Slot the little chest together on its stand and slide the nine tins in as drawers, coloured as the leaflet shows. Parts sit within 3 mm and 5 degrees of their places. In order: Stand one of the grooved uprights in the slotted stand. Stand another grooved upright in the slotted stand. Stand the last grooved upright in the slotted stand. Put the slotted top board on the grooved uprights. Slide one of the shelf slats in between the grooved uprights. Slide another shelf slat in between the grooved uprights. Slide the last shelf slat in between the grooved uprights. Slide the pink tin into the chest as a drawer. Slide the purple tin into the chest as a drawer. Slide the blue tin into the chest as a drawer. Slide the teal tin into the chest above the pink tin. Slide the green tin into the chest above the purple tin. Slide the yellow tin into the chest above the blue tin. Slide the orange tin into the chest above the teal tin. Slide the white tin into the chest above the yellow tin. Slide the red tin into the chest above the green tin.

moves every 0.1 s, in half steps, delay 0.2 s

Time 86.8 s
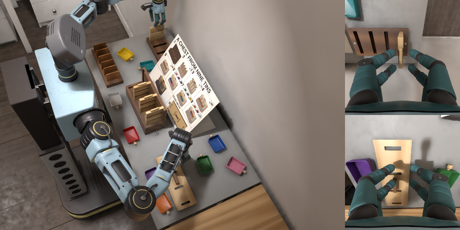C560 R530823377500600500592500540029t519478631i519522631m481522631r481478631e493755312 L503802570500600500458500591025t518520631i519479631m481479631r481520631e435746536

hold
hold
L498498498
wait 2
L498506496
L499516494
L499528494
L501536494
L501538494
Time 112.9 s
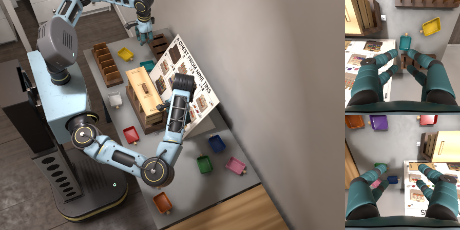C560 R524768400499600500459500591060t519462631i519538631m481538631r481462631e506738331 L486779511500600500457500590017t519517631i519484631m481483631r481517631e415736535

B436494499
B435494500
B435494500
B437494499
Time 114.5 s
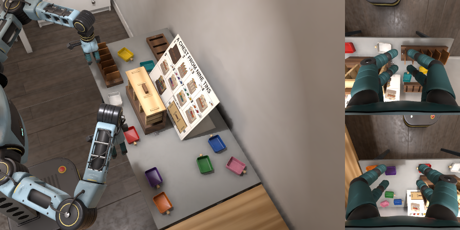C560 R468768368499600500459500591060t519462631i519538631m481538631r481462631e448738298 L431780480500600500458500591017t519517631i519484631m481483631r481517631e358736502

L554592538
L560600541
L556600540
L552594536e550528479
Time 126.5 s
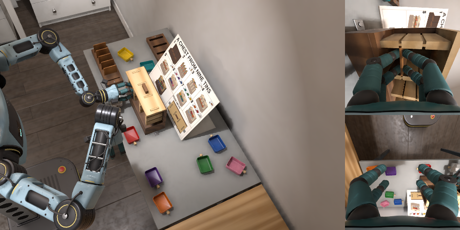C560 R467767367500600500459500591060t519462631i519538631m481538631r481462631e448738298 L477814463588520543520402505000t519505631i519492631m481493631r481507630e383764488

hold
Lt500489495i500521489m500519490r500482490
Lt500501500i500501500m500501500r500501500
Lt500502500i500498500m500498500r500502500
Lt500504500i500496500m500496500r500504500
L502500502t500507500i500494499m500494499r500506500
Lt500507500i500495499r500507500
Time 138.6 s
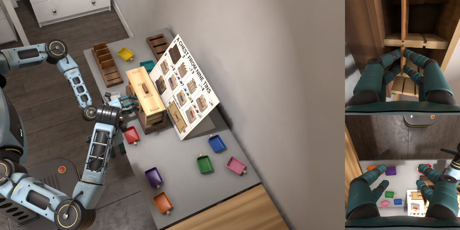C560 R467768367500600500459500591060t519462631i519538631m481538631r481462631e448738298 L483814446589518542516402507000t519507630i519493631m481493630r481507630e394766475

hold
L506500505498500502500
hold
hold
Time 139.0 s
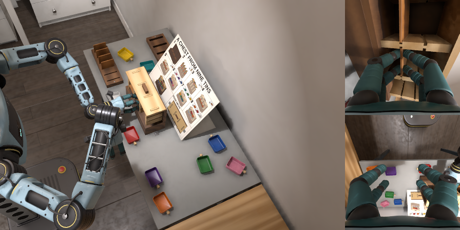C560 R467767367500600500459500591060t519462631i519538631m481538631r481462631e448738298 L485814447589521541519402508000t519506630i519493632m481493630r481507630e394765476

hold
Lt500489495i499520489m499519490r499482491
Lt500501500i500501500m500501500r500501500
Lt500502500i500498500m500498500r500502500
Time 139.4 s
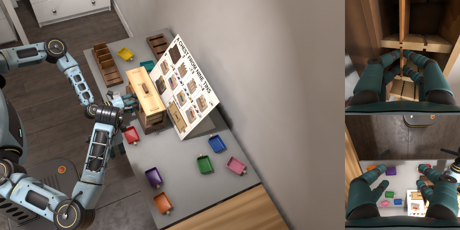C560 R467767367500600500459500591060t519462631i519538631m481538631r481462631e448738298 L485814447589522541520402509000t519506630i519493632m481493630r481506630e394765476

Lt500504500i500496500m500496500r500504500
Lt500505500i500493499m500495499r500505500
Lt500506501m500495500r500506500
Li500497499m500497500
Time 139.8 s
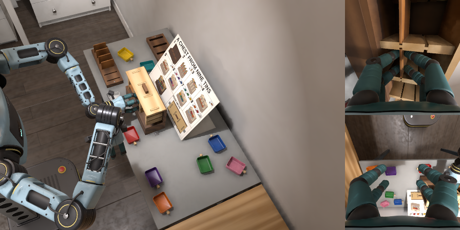C560 R468768367500600500459500591060t519462631i519538631m481538631r481462631e448738298 L486814447588522541520402509004t519510630i519490632m481489631r481510631e394765476

Lt500502500r500502500
L492498499
L485498494
L473498489t500502500i500497500m500497500r500502500
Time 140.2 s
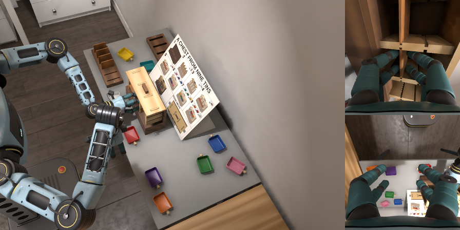C560 R467767367500600500459500591060t519462631i519538631m481538631r481462631e448738298 L486814447588522541520402509013t519515631i519485631m481486631r481515631e394765476

L460498484e498498504
R502498498 L455498485500498500500i500498500e498498504
R515500494 L459498492496496502500
R536500488 L459496510487488505500
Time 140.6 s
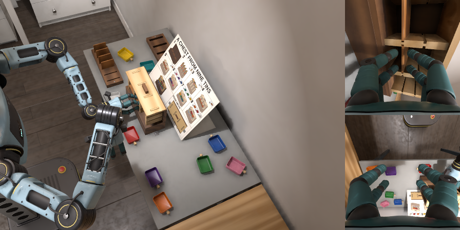C560 R468768367500600500459500591060t519462631i519538631m481538631r481462631e448738298 L482814446588522541520402509016t519516631i519484631m481484631r481516631e393765477

R556500480 L450494531475476509500
R565500475 L442492552462464514500
R563500475 L436490572454454517500
R550500479 L437488586448448521500
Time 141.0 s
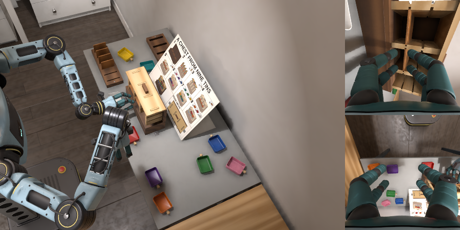C560 R475768365499600500459499591060t519462631i519538631m481538631r481462631e448739298 L473813447584529546522405520018t519517631i519483631m481483631r481517631e391764479

R536498488 L442486592443446522500
R519498494 L447484599443444522500e444480554
L455484604443444522500
L458482606443444522500
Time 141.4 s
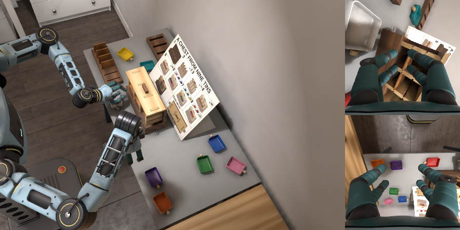C560 R483768362499600500459499591060t519462631i519538631m481538631r481462631e448739299 L463812461564554555521419554018t519517631i519483631m481483631r481517631e383764488

L462482609441444522500
L462484609441446522500
L462486611441446522500
L462490609441446522500
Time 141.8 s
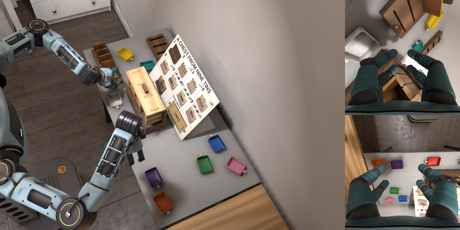C560 R484768362500600500459500591060t519462631i519538631m481538631r481462631e448739299 L455810479538578549507444583018t519517631i519483631m481483631r481517631e373760496

L460496606443446522500
L461504600446448520500
L464510593450452519500
L469512579458460516500
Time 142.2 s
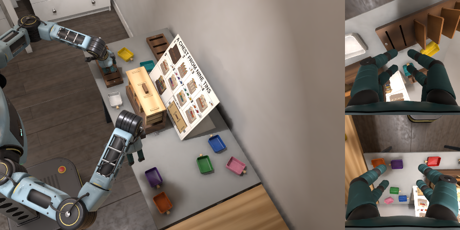C560 R484768362500600500459500591060t519462631i519538631m481538631r481462631e448739299 L449810495518594530487472595018t519517631i519483631m481483631r481517631e365759500

L475510562468470513500
L481506542479478510500
L487504527487486507500
L492502515492492503500
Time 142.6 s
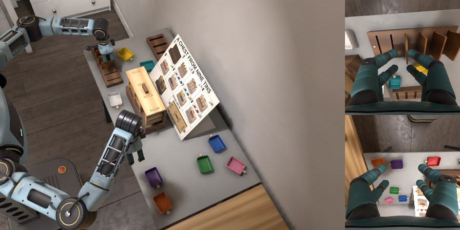C560 R484768362500600500459500591060t519462631i519538631m481538631r481462631e448739299 L442812510503600505463497593018t519517631i519483631m481483631r481517631e364759500

hold
hold
hold
hold
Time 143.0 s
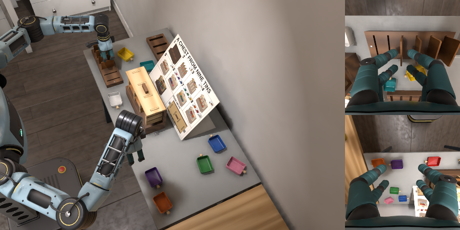C560 R484768362500600500459500591060t519462631i519538631m481538631r481462631e448739299 L441812512500600499458501591018t519517631i519483631m481483631r481517631e365759500

hold
hold
R498500500
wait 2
L496508496502500500500
R498498500 L497520494
L497532494
L499540494t500496500i500505500m500504500r500496500e504508496
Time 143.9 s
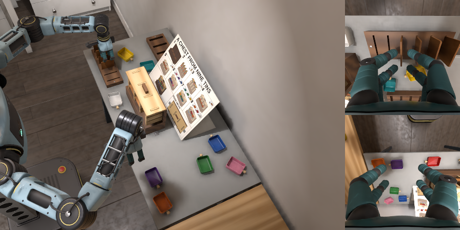C560 R484768362500600500459500591060t519462631i519538631m481538631r481462631e448739299 L441813512500600500458500591018t519517631i519483631m481483631r481517631e365760500

L498534496
L498524498t500496500m500504500r500496500
Lt500496500i500505500m500504500r500496500
L498504500t500496500i500505500m500504500r500496500
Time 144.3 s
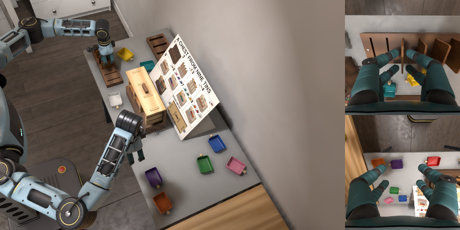C560 R484768362500600500459500591060t519462631i519538631m481538631r481462631e449739299 L441819511500600500458500591011t519514631i519487631m481486631r481514631e365761500

Lt500496500i500505500m500504500r500496500
Lt500496500i500505500m500504500r500496500
Lt500500501i500500499m500504500r500496500
Lt500501500i500500499m500505500r500501500
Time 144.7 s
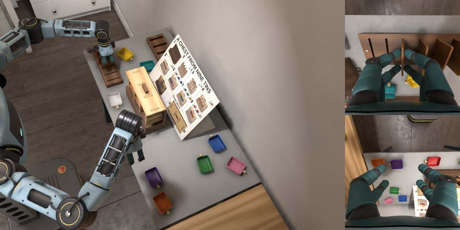C560 R484768362500600500459500591060t519462631i519538631m481538631r481462631e449739299 L441820511500600500458500591003t519510631i519491631m481490631r481510631e365761500

L498496498t500495498i500509496m500507497r500493497
L498490498t500485493i500523489m500519489r500479489
L498482500t500477487i500532479m500530479r500467478
L498472500t500476485i500534476m500532476r500466475
L498460498m500531477r500467476
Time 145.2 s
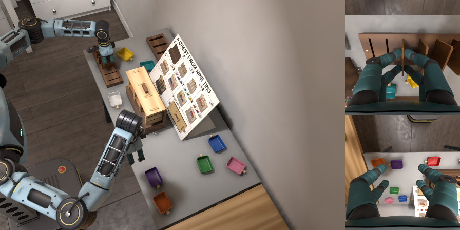C560 R484768362500600500459500591060t519462631i519538631m481538631r481462631e449739299 L441820511500600500458500591000t519508631i519493630m481493631r481508631e365761500

L498452498
L498454498t500478486
L498462500
L498474500
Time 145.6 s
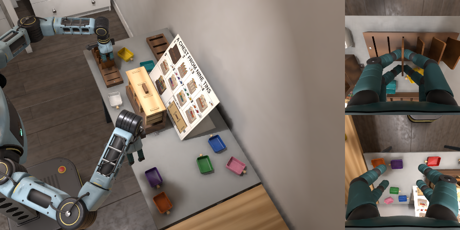C560 R484768362500600500459500591060t519462631i519538631m481538631r481462631e449739299 L441814511500600500458500591000t519507630i519494630m481494630r481507630e365759500

hold
hold
hold
hold
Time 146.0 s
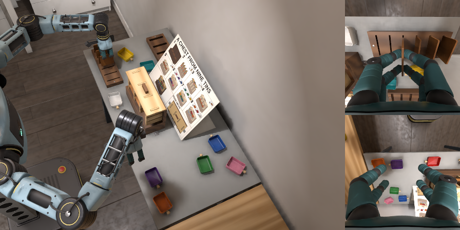C560 R484768362500600500459500591060t519462631i519538631m481538631r481462631e449739299 L441809511500600500458500591000t519507630i519494630m481494630r481507630e365758500

L500498482508506497500
L504498460517512494500
L510500427532524487500
L513500399544534483500
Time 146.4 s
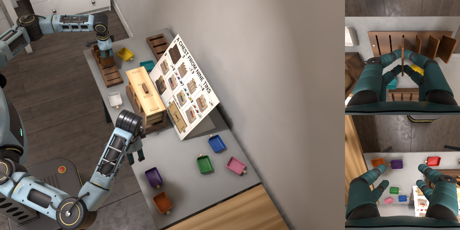C560 R484768362500600500459500591060t519462631i519538631m481538631r481462631e449739299 L441809510501600503460498592000t519507630i519494630m481494630r481507630e365758500

L515500375555542478500
L517500363559546476500e530502487
L519500359561548476500
L519502359563550477500
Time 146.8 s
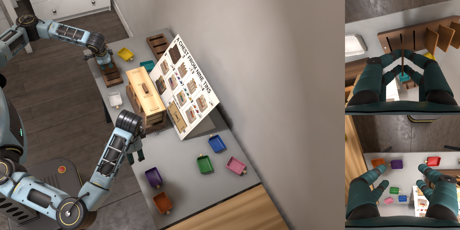C560 R484768362500600500459500591060t519462631i519538631m481538631r481462631e449739299 L444809497511596524474479594000t519507630i519494630m481494630r481507630e363759501

L519502359563550475500
L517502359561550474500
L519502361561548474500
L521504363561548474500
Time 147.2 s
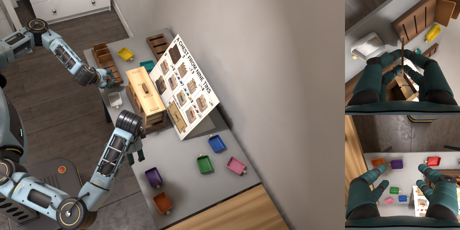C560 R484768362500600500459500591060t519462631i519538631m481538631r481462631e449739299 L449809471537576554498443582000t519507630i519494630m481494630r481507630e373760496

L528508368563550475500e591510403
L538512373563550475500e584508394
L551518381563550475500e574508389
L558522388561548474500e560510392
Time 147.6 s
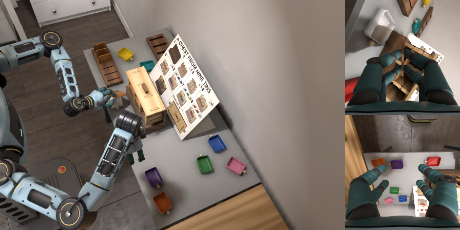C560 R484768362500600500459500591060t519462631i519538631m481538631r481462631e449739299 L454810450560550562507419558000t519507630i519494630m481494630r481507630e389763483

L559522402557544478500
L553518417548538481500
L541514438536530486500
L529510457525522491500
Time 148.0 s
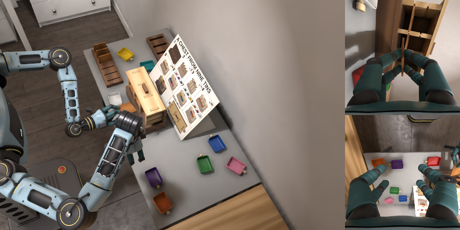C560 R484768362500600500459500591060t519462631i519538631m481538631r481462631e449739299 L464812431581518555506403523000t519507630i519494630m481494630r481507630e400765464

L517506476517514494500
L511504487510510497500
L505502494
hold
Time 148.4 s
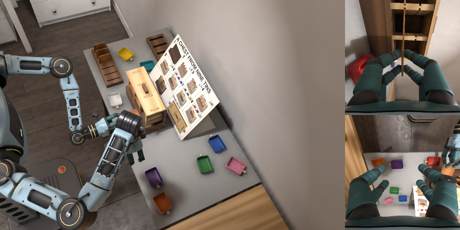C560 R484768362500600500459500591060t519462631i519538631m481538631r481462631e449739299 L471814421590502544501400503000t519507630i519494630m481494630r481507630e403766455

hold
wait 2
L500498502
L504498502502498500500t500479487i500534475
L508498503502498502500
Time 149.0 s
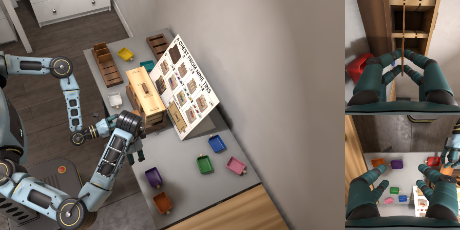C560 R484768362500600500459500591060t519462631i519538631m481538631r481462631e449739299 L472814420591502542501400501000t519507630i519494630m481494630r481507630e403766454

L510498503
L510498505500498502500
L509498507
L507498507
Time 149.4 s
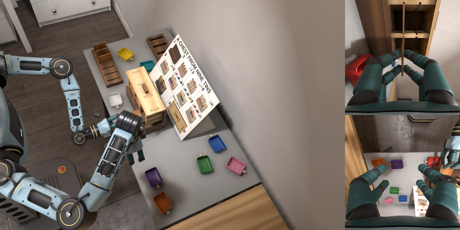C560 R484768362500600500459500591060t519462631i519538631m481538631r481462631e449739299 L473814421590502543502400500000t519507630i519494630m481494630r481507630e403766454

L508498505
L508498505
L509498507
L509498507
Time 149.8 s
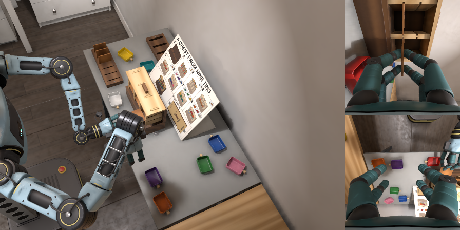C560 R484768362500600500459500591060t519462631i519538631m481538631r481462631e449739299 L475814422590502544502400501000t519507630i519494630m481494630r481507630e404766454

L507498507
L504500504
hold
hold
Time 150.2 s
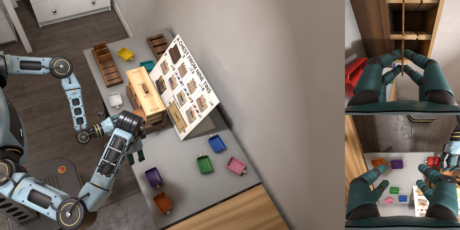C560 R484768362500600500459500591060t519462631i519538631m481538631r481462631e449739299 L477814423590502544502400501000t519507630i519494630m481494630r481507630e404766454

hold
L506498505
L513498507
L527498515500502502500
L536498518498502504500
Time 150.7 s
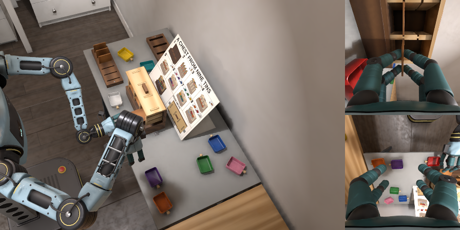C560 R484768362500600500459500591060t519462631i519538631m481538631r481462631e449739299 L478814423590503544503400501000t519507630i519494630m481494630r481507630e403766454

L544496523495502510500
L546496523492502515500
L544496523490502519500e503476510
L540496520490502519500
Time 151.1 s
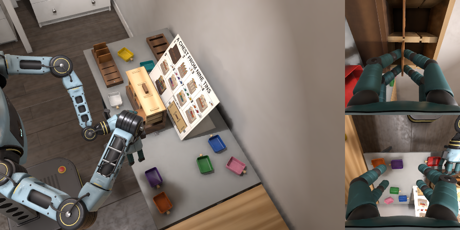C560 R484768362500600500459500591060t519462631i519538631m481538631r481462631e449739299 L483814426590505543505400502000t519507630i519494630m481494630r481507630e403765455

L533496516492502515500
L525496513495500512500
L515498510497500508500
L509498507
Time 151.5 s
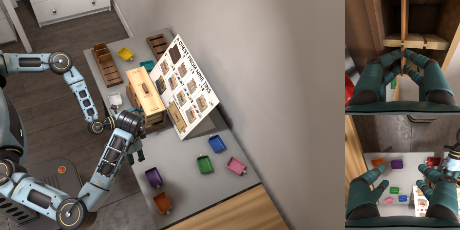C560 R484768362500600500459500591060t519462631i519538631m481538631r481462631e449739299 L491814429589517542515401507000t519507630i519494630m481493630r481507630e404762457

Lt500480489i500535474m500532477
hold
hold
Lt500484492i500528482m500526484r500475485
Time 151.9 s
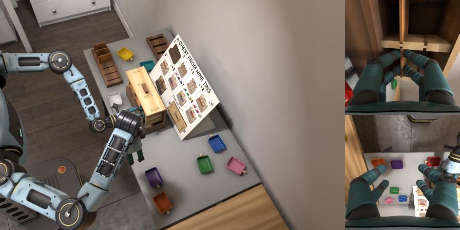C560 R484768362500600500459500591060t519462631i519538631m481538631r481462631e449739299 L493814430589519542518402508000t519507630i519493631m481493630r481507630e404761457

Lt500495498i500510495m500509496r500491496
Lt500501500i500499500m500499500r500501500
Lt500503500i500497500m500497500r500503500
L504500504t500504500i500497500m500497500r500504500
hold
Lt500502500r500502500
Lt500501500
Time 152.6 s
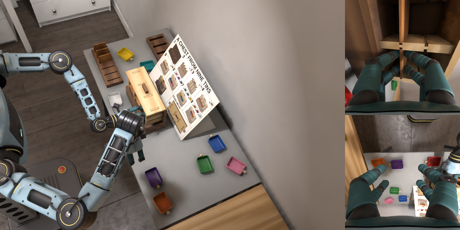C560 R484768362500600500459500591060t519462631i519538631m481538631r481462631e449739299 L493814430589520542518402508003t519509630i519490631m481490631r481509630e404761457

L496498500i500497500m500498500r500501501
L488498497t500502501m500497500r500502501
L479498492t500505501i500495500m500495500r500505501
L465498486
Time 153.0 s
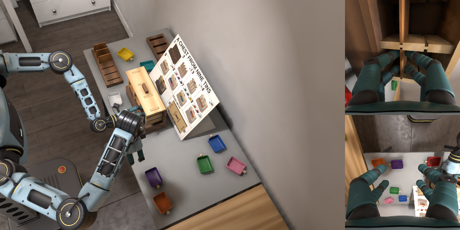C560 R484768362500600500459500591060t519462631i519538631m481538631r481462631e449739299 L493814430589520542518402508007t519512630i519489631m481489631r481512630e404761457

L458498483m500497500
L457496491498498500500
L457496503494492501500
L450494533481482506500
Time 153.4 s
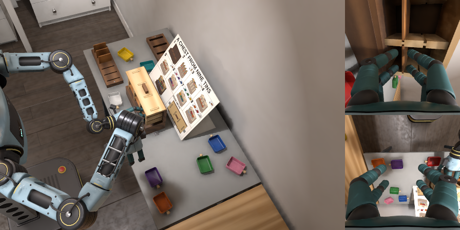C560 R484768362500600500459500591060t519462631i519538631m481538631r481462631e449739299 L490814429589520542518402508016t519516631i519484631m481484631r481516631e403761458

L437490560471472511500
L428486591458460516500
L422482610450452519500e454478596
L423482622446448520500
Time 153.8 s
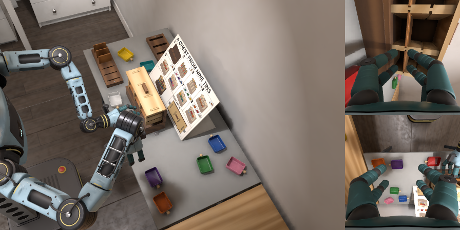C560 R484768362500600500459500591060t519462631i519538631m481538631r481462631e449739299 L482814430586524545519403515017t519517631i519483631m481483631r481517631e401760464

L426482629443446522500
L433484634443446522500
L439484638443446522500
L442486643443446522500
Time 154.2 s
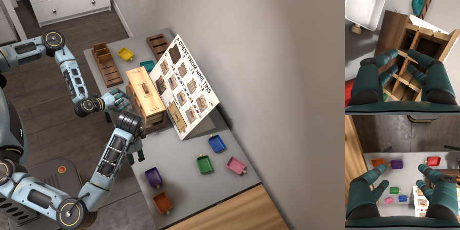C560 R484768362500600500459500591060t519462631i519538631m481538631r481462631e449739299 L467811451566551556520417552017t519517631i519483631m481483631r481517631e392757481

L444486643443446522500
L444488645443446522500e411486557
L444488645443446522500e419486546
L446492645443446522500e434486533
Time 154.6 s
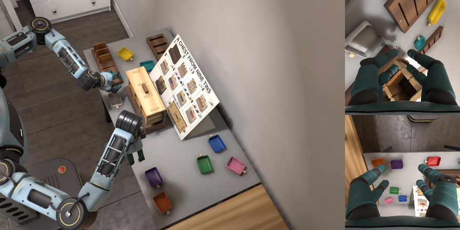C560 R484768362500600500459500591060t519462631i519538631m481538631r481462631e449739299 L456810474541576551508442581017t519517631i519483631m481483631r481517631e376755495

L447496641444448520500
L449502637446450520500
L452508628450452519500
L460512608458460516500
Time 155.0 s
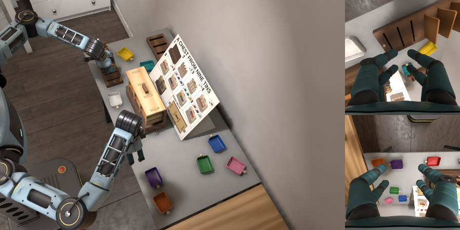C560 R484768362500600500459500591060t519462631i519538631m481538631r481462631e449739299 L446809498517594531485472595017t519517631i519483631m481483631r481517631e363753502

L469512585468468513500
L478510556479480508500
L486504533487488505500
hold
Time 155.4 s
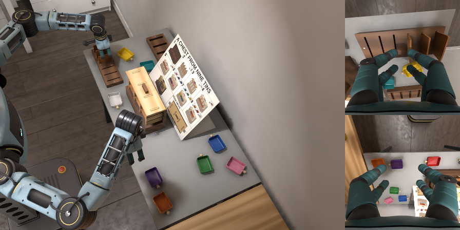C560 R484768362500600500459500591060t519462631i519538631m481538631r481462631e449739299 L438811517503600506463495593017t519517631i519483631m481483631r481517631e361754502

L495500506
hold
hold
hold
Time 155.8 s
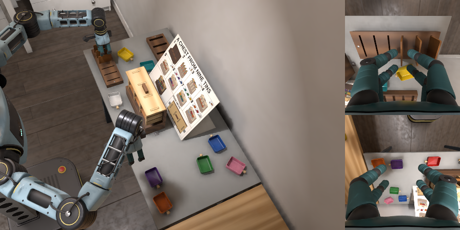C560 R484768362500600500459500591060t519462631i519538631m481538631r481462631e449739299 L437812522500600500458500591017t519517631i519483631m481483631r481517631e362754502

L498508496
L499520494
L499534494502498500500
L500540496t500496500i500505500m500505500r500494500
L500534496
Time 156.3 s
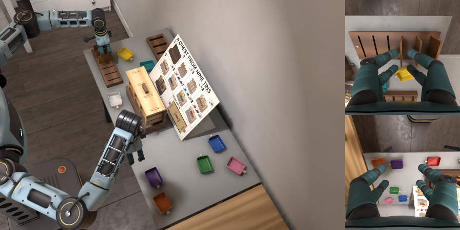C560 R484768362500600500459500591060t519462631i519538631m481538631r481462631e449739299 L437814521500600501459500591017t519517631i519483631m481483631r481517631e362755502

L498524498t500496500i500505500m500505500
L498512498t500495500i500505500m500505500r500494500
Li500505500m500505500r500494500
Lt500495500i500505500m500505500r500494500
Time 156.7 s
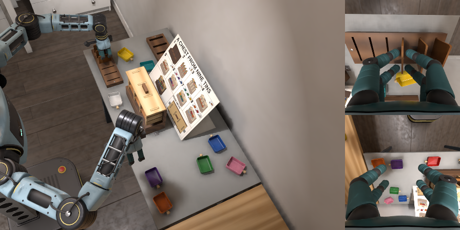C560 R484768362500600500459500591060t519462631i519538631m481538631r481462631e449739299 L437819521500600501458499591010t519513631i519487631m481487631r481512631e363757501

Lt500495500i500505500m500505500r500499500
Lt500499500i500502499m500502499r500497499
Lt500492495i500515492m500515492r500483491
L498496500t500483490i500527483m500527483r500471482
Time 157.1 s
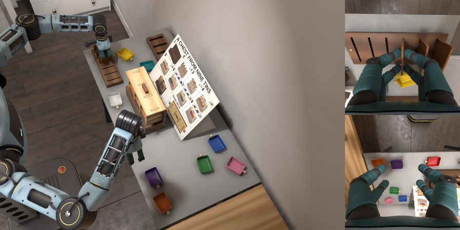C560 R484768362500600500459500591060t519462631i519538631m481538631r481462631e449739299 L437820521500600501458499591001t519508632i519491632m481491632r481509632e363758501

L498490500t500477485i500534475m500535475r500464473
L498480498t500478487r500465474
L496472498t500479487
L498460498
